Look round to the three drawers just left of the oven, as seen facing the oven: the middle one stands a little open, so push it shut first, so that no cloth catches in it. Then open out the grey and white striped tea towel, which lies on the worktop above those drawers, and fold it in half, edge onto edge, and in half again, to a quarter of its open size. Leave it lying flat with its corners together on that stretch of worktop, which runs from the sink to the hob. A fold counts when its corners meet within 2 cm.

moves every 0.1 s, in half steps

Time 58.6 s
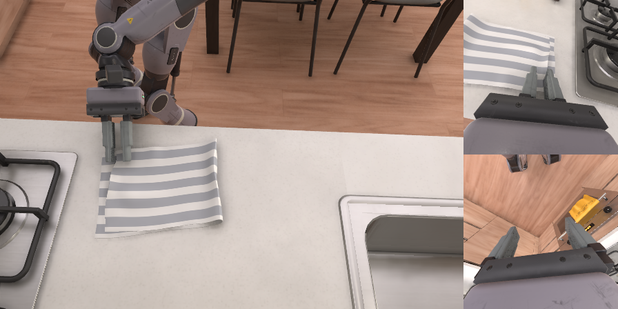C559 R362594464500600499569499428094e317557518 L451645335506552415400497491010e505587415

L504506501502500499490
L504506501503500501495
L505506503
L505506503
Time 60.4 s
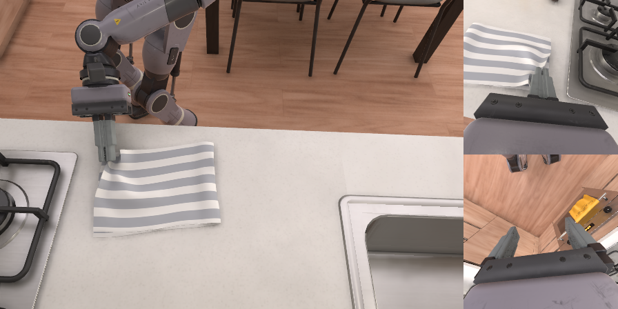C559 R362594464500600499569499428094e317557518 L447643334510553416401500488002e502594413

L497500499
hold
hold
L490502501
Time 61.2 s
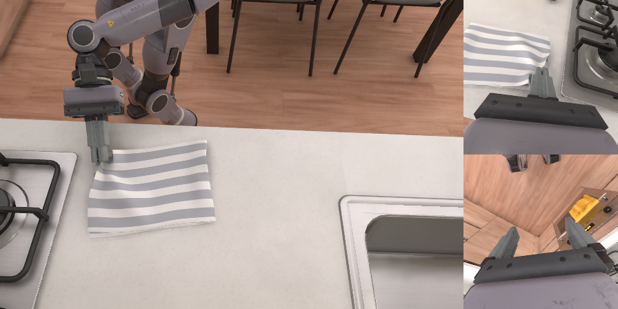C559 R362594464500600499569499428094e317557518 L443643334510553416401500488012e500598412

L496498499500500500520
L496498499
L494498500
L491496505
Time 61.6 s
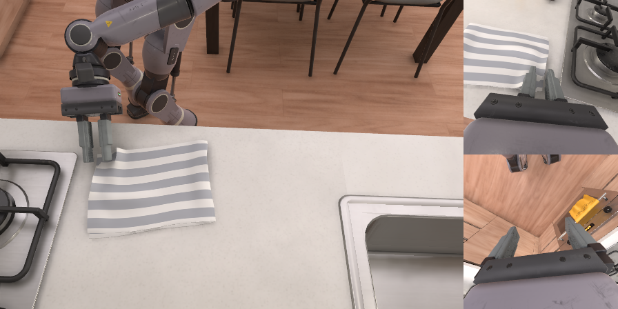C559 R362594464500600499569499428094e317557518 L442643334511553416401500488022e499599412

L487490511
L481476521
L481460531
L493442538
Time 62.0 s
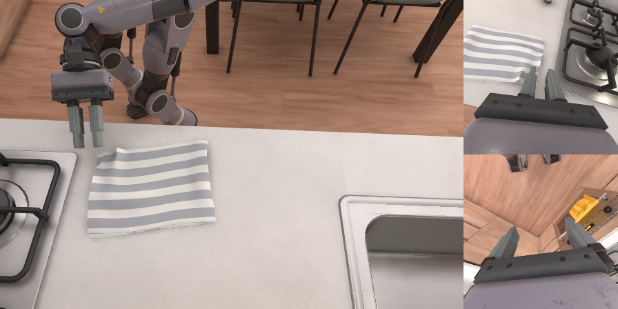C559 R362594464500600499569499428094e317557518 L439636339510553416401500488022e499598412

L514432537498502501506
L547444521498504501500
L575462505497506499511
L589476494497506499500e542384558
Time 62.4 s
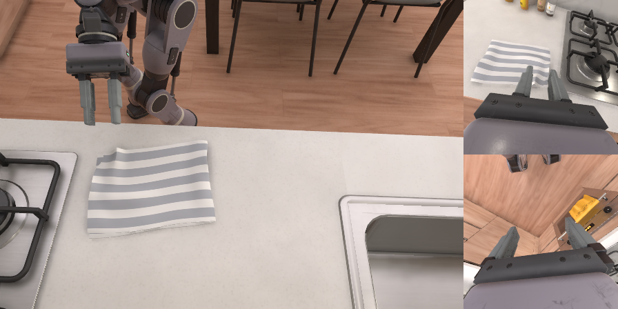C559 R362594464500600499569499428094e317557518 L450626342508551415400501491033e507580418

L590480494498506501505e533400563
L592480491498506501500e525416563
L590482492497506499500e517432558
L573486493499506498500e513454548
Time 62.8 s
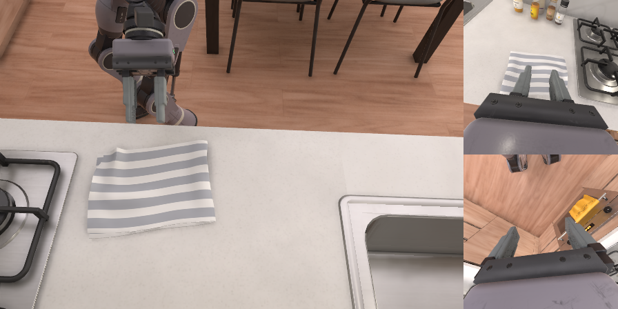C559 R362594464500600499569499428094e317557518 L469622341504550413400500495038e512562431

L553490495500504500500
L528494497
L510498499500500500503
hold
hold
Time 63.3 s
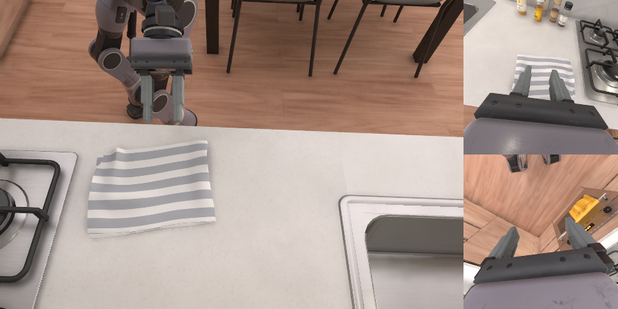C559 R362594464500600499569499428094e317557518 L474621340503550414400500497038e514558436

hold
hold
hold
hold
L511510490500498500500
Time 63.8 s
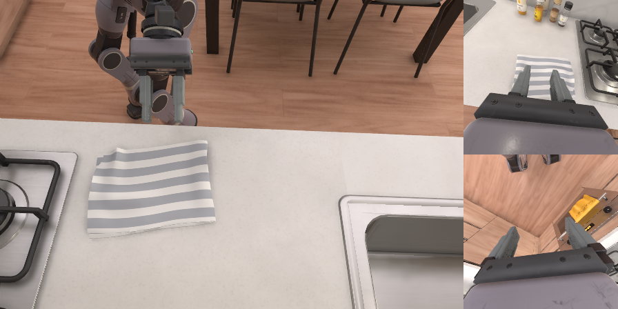C559 R362594464500600499569499428094e317557518 L474621340503550414400500497041e514558435

L525522479501496502497
L540538468501494504500
L552548460502492506500
L557552456504490507500
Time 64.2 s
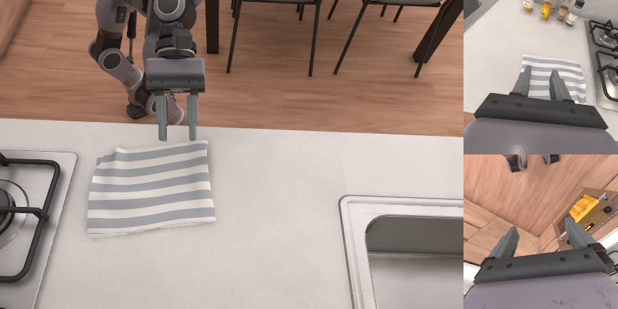C559 R362594464500600499569499428094e317557518 L482628334505551414400497492038e514562432

L554552459504490505500
L543550469501492504500
L529548480
L515540489501498502500
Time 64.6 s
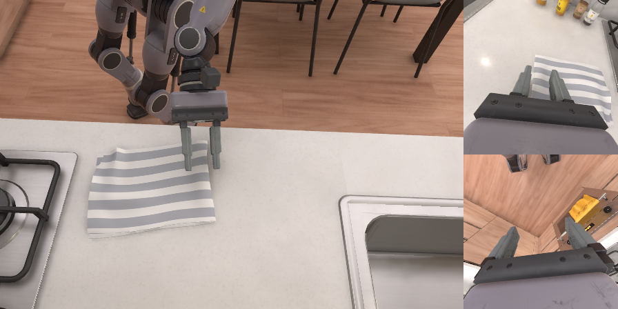C559 R362594464500600499569499428094e317557518 L491639327508553415401494487038e513569427

L505534496500498500497
L500524500
L501518502500500500500
hold
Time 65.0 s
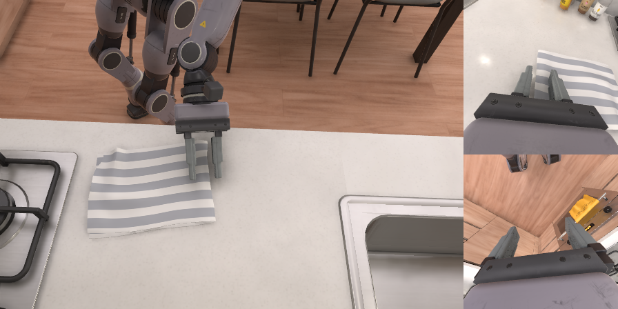C559 R362594464500600499569499428094e317557518 L492645327509553415401494486035e512573425

L500504500
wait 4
L500502500
L500504500
L500504500
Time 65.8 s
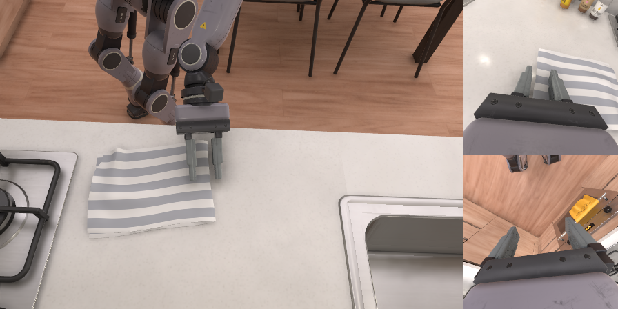C559 R362594464500600499569499428094e317557518 L492645327508552415401494486035e512573425

hold
hold
L498504501502500499495
L496504499502500499489
L492504501
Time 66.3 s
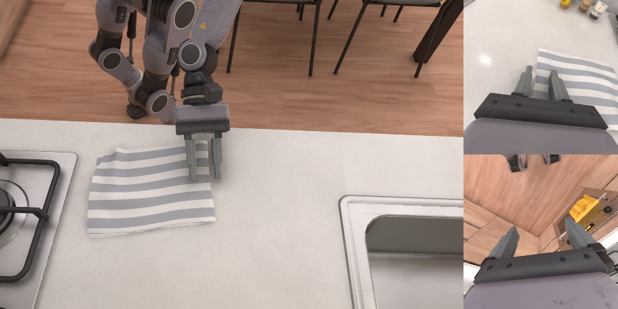C559 R362594464500600499569499428094e317557518 L492645327509553415401495486035e512573425

L491504499501500502483
L491504499
L493504498500500500490
L491504499500500500491
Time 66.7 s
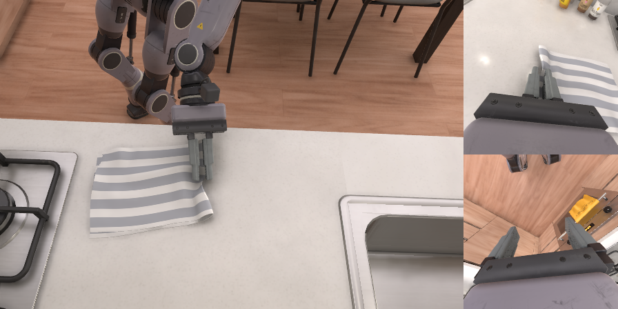C559 R362594464500600499569499428094e317557518 L490645326509552415401494486013e512574425

L491504499503500501494
L490506501503502501495
L492504501500502500495
L494504500500500500495
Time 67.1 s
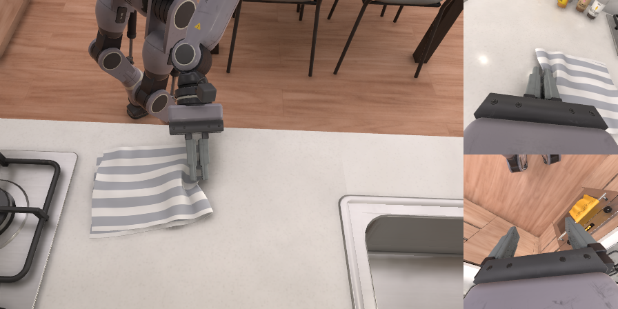C559 R362594464500600499569499428094e317557518 L489645326508552415401494487003e512574424

hold
hold
hold
hold
hold
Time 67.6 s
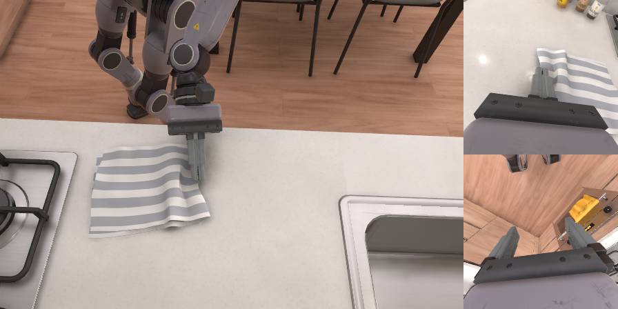C559 R362594464500600499569499428094e317557518 L488645326509552415401494486001e512574424

L504494501503500495510
L509484501503498491525
L507476502501498491500
L503474503500498494517
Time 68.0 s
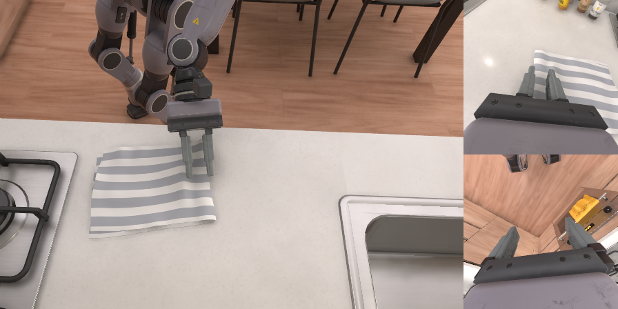C559 R362594464500600499569499428094e317557518 L490642327512553416401499485040e512572425

L503472501
L501474502
L501484502e504496507
hold
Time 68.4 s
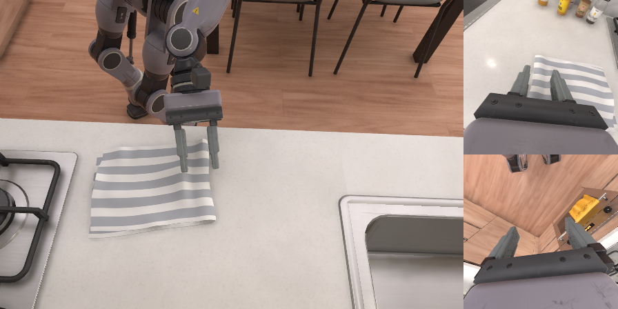C559 R362594464500600499569499428094e317557518 L490637327513553416401500485043e512570426

L500500500
hold
L499502498500500500497
L505516496500502500500
L511532496500504500500
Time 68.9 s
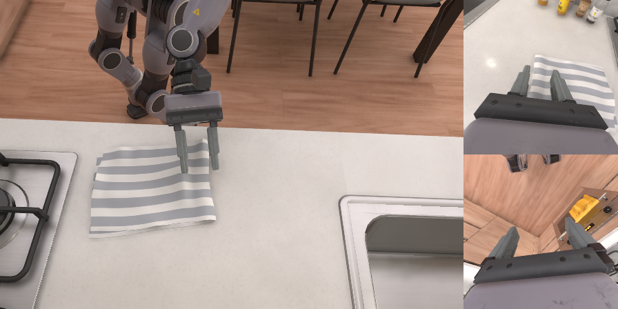C559 R362594464500600499569499428094e317557518 L490639327513553416401500485043e512571426

L510538497
L502534499
L500520500
hold
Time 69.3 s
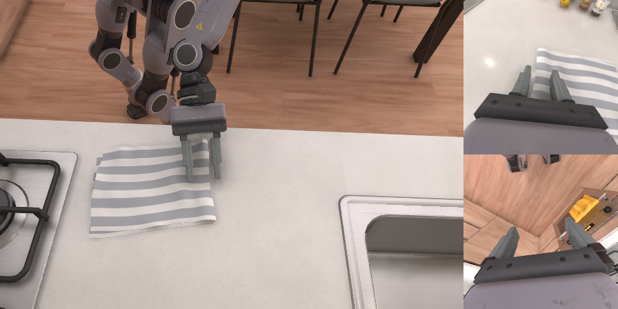C559 R362594464500600499569499428094e317557518 L491645326512553416401500486040e512574424

hold
L500504500
L500504500502500499493
L498504501
L496504499500500500486
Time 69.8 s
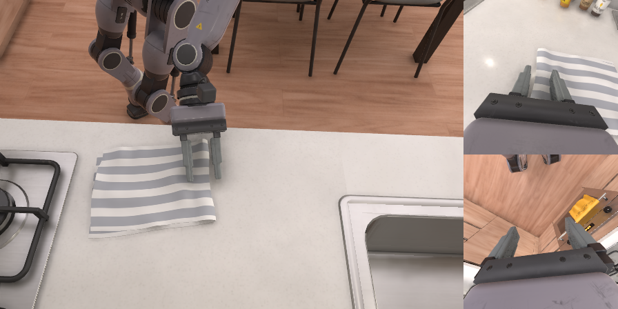C559 R362594464500600499569499428094e317557518 L491645326512553416401500486033e512574424

L494504500
L494504500502500499494
L492504501
L494504500500500500490
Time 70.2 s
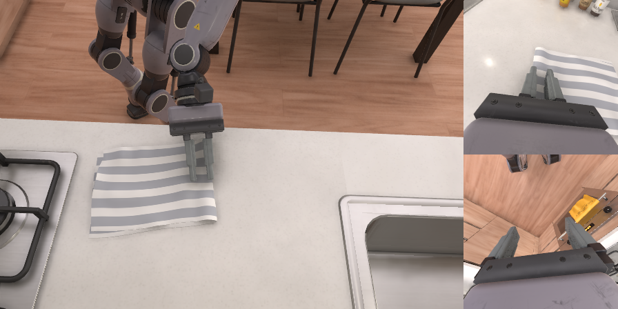C559 R362594464500600499569499428094e317557518 L490645326512553416401500486019e512574424

L491504499500500500490
L491504499502500499495
L491504499
L494504500
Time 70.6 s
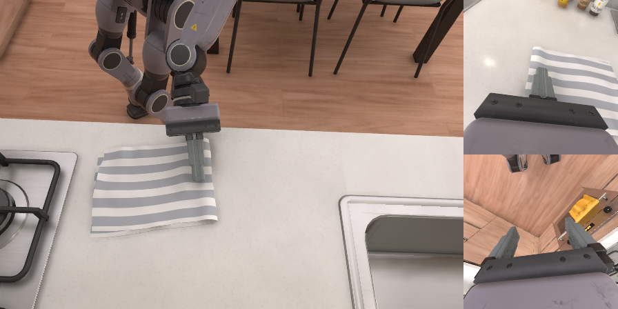C559 R362594464500600499569499428094e317557518 L489645326512553416401501486000e511575424

L496504499
hold
hold
L501494502501500502509
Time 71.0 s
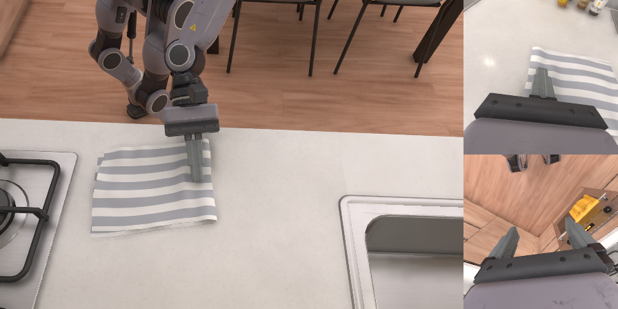C559 R362594464500600499569499428094e317557518 L488645326512553416401501486000e511575423

L501486502501500502527
L505476503499500503500
L508474504499502504540
L509474503499500504540
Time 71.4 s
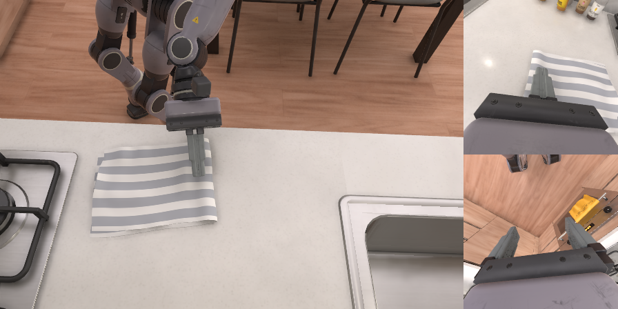C559 R362594464500600499569499428094e317557518 L489641327511553416401498486013e512572425

L507478502499500504535
L504486501
hold
hold
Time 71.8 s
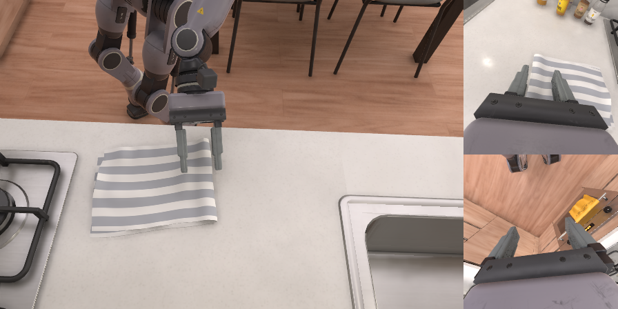C559 R362594464500600499569499428094e317557518 L490638327510553416401496486048e513570427

hold
L508518499
L516534497
L511540496
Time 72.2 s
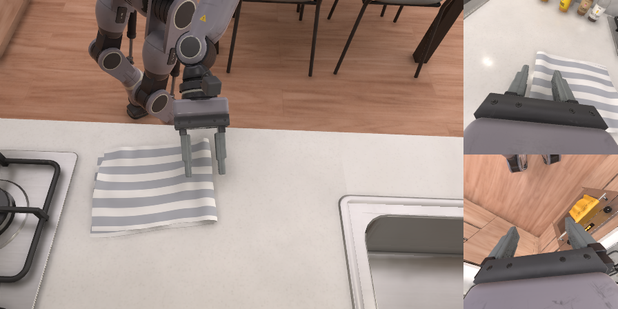C559 R362594464500600499569499428094e317557518 L492642326510553416401496486048e513571426

L504534499
L498522501
hold
hold
hold
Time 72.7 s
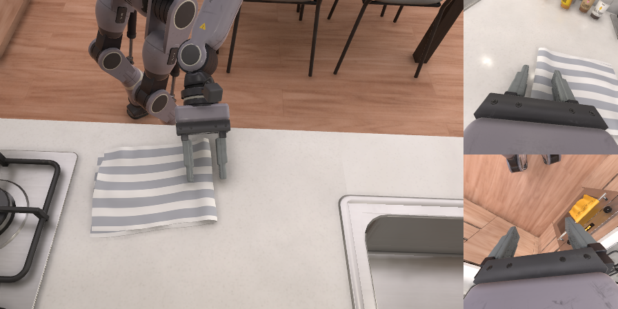C559 R362594464500600499569499428094e317557518 L492645326510552415401496486048e512574425

L497506499503500501493
L496506499503500501486
L493506498
L489506499500502500478
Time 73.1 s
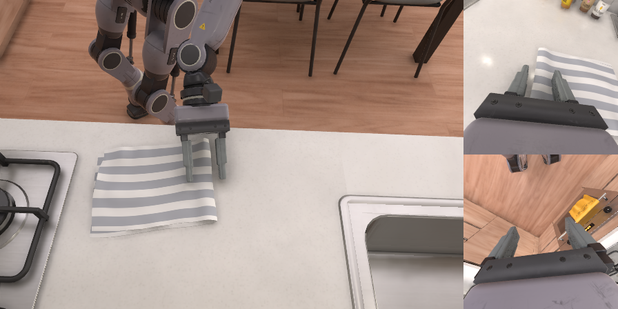C559 R362594464500600499569499428094e317557518 L492645326510553415401496486034e512574425

L489506499
L494508500502500499490
L491506499502500499490
L492508501502500499494
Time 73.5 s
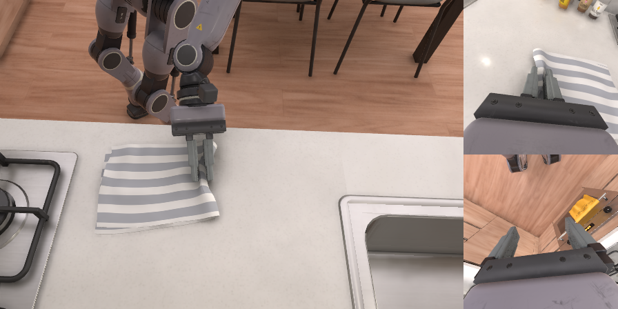C559 R362594464500600499569499428094e317557518 L490645326510552415401496486011e512575424

L492508501
L492508501503500501495
L489508499503500501495
L489506499
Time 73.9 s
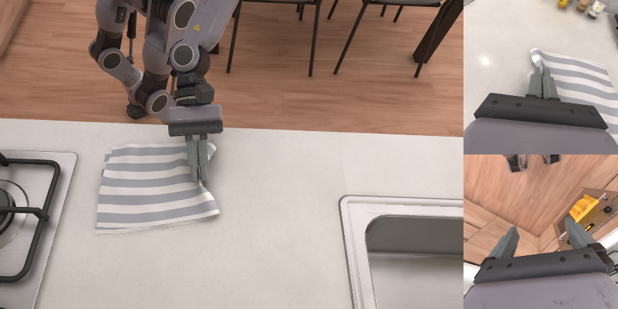C559 R362594464500600499569499428094e317557518 L489645326510552415401496486007e512575424

hold
hold
hold
hold
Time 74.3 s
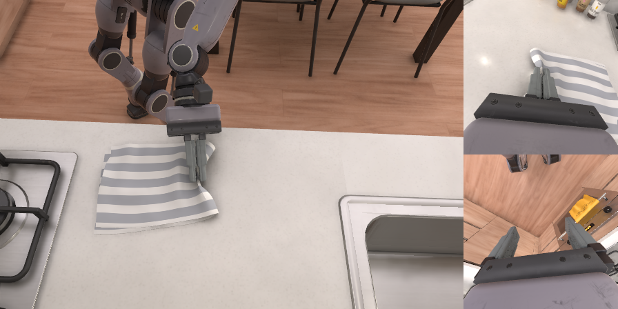C559 R362594464500600499569499428094e317557518 L488645326510552415401496486007e512575424

hold
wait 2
L496498501504500492500
L494490500505500484500
L493478498507500475500
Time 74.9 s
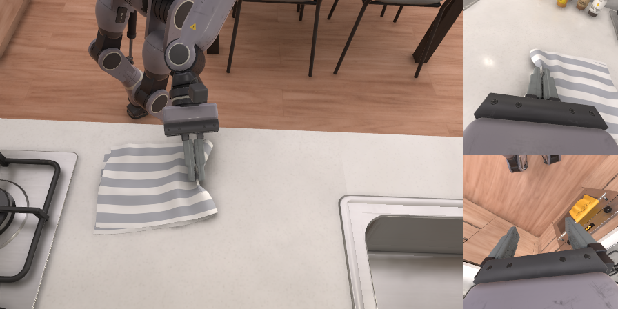C559 R362594464500600499569499428094e317557518 L488644326513553416401502486007e511575423

L493468498507500468500
L489468499507502464500
L487474498509502463500
L485478499512502465500
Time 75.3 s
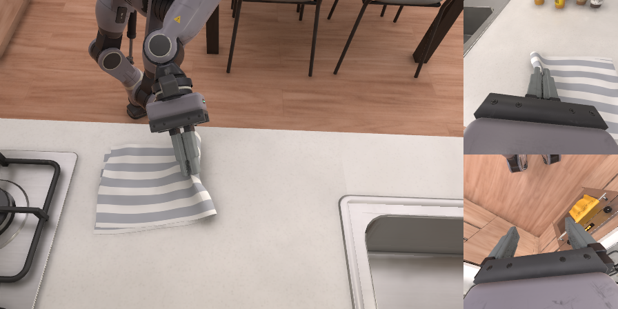C559 R362594464500600499569499428094e317557518 L486638325525553419404527488007e509575421

L487478498512502465500
L484480497512502465500
L484480497514502464500
L482482497514502464500
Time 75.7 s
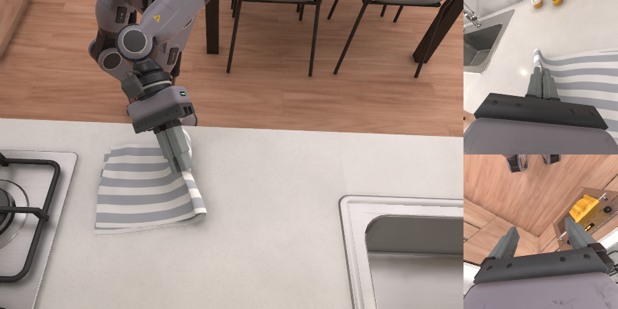C559 R362594464500600499569499428094e317557518 L482634325538552424415552494007e507581418

L482484497514502464500
L480486498514504466500
L480488496514506466500
L478490497514506466500
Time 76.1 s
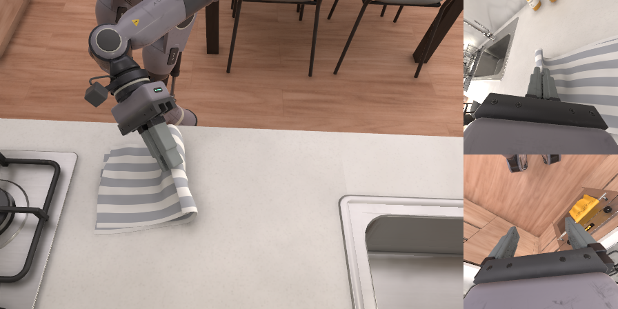C559 R362594464500600499569499428094e317557518 L478630324548549427431572503007e503591414

L475492495517506467500e468538479
L475494495517508467500e466532479
L471496495517508467500
L467504496517508467500
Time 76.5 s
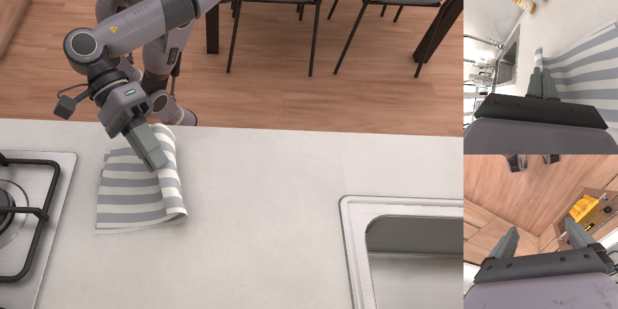C559 R362594464500600499569499428094e317557518 L473629323556545430450585516007e496599409

L462508493517510469500
L456516493517510474500e457524483
L451522493513510477500e455504479
L456526493508506485500e458498480
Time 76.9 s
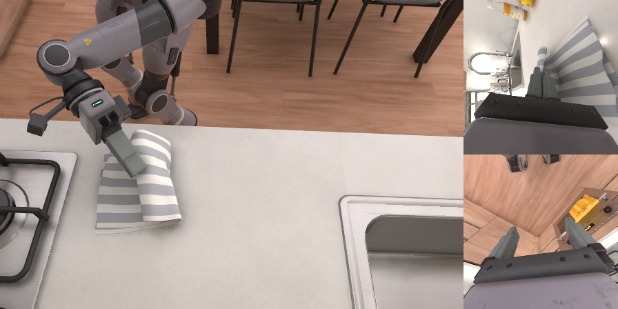C559 R362594464500600499569499428094e317557518 L463632322560542431470591529007e486604405

L462526493504504492500e464506486
L472524497503502497500e472512492
L480518498
L491510499
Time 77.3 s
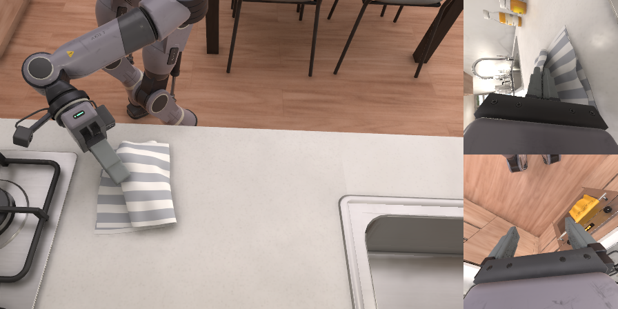C559 R362594464500600499569499428094e317557518 L457637321560541432474591532007e480605403

L497504499
hold
hold
L496510501499500503500
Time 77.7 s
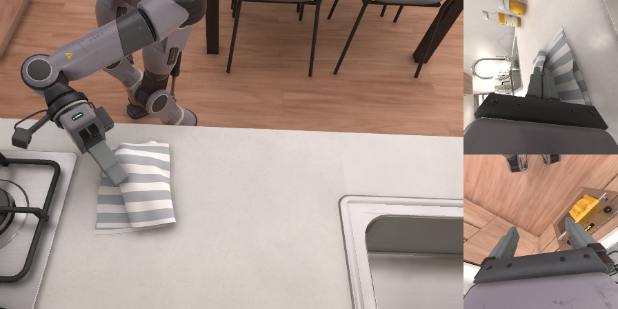C559 R362594464500600499569499428094e317557518 L457637321560541431474591531007e479606403

L492516501496502506504
L492512501
L496500499499500503514
L497496499
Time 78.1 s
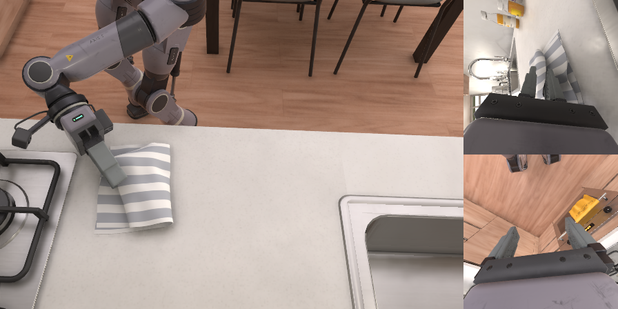C559 R362594464500600499569499428094e317557518 L455639321559541430471591530021e479606403

L498494501500500500509
L498494501
L498492501
L492492502499498503500
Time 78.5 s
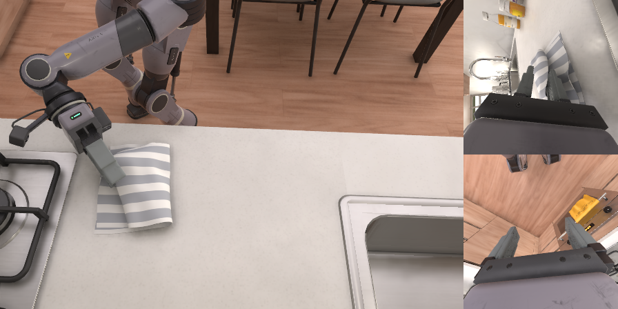C559 R362594464500600499569499428094e317557518 L455638321559541430471591530030e479606403

L485492505496498508500
L473488509492496515500
L469482514488494521500
L473474521484494528500
